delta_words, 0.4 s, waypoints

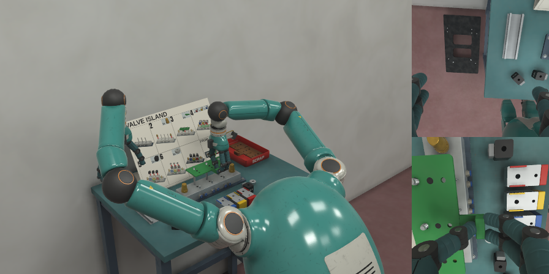R 25 879 1539, 0 100 3, 61 2 -79, 6, tips 0 -12 145, 12 11 146, -12 11 146. L -290 746 1317, 0 100 0, 79 0 61, 126, tips 0 75 145, 12 -74 147, -12 -74 147. Base. Camera 1007, -1 44 90, 100 3 0

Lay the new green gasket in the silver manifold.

R down 16 tipaway 0 close 6t500521489i500484493m500485493 L right 0 B500500500
